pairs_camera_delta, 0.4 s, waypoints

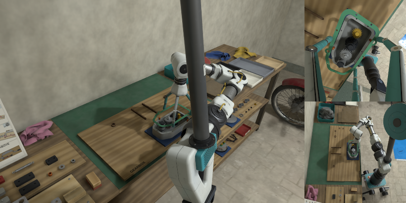R 129 74 1251, -3 83 56, 69 42 -59, 156, tips 0 -89 200, 72 41 201, -72 42 201. Base. Camera 872, 3 -83 -56

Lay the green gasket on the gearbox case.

position x=+1 y=+17 z=+10 rotation rx=-0.1 ry=+0.0 rz=-0.1 grip=-16 thumb thumb_x=+0 thumb_y=+10 thumb_z=+2 index index_x=-2 index_y=-7 index_z=+1 middle middle_x=+4 middle_y=-8 middle_z=+1 | base forward=+0 left=+0 turn_left=+0.0
